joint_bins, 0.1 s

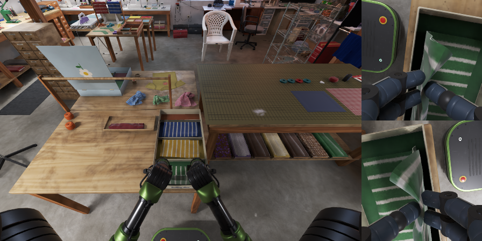R joints -34 -14 129 -25 -81 -146, 385 -74 139, 3 0 -100, -100 7 -3, 0, tips 0 -9 143, 12 8 145, -12 8 145. L joints -33 -14 130 -24 -81 -147, 385 82 139, 3 0 -100, 100 7 3, 0, tips 0 11 143, 12 -5 145, -12 -5 145. Torso joints 677. Base. Head 0 48. Camera 111 0 881, 67 0 -74, 0 -100 0

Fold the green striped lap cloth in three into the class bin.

130 130 125 130 128 126 0 128 128 128 128 128 128 128 128 128 130 131 125 130 128 126 0 128 128 128 128 128 128 128 128 128 128 128 128 128 128 128
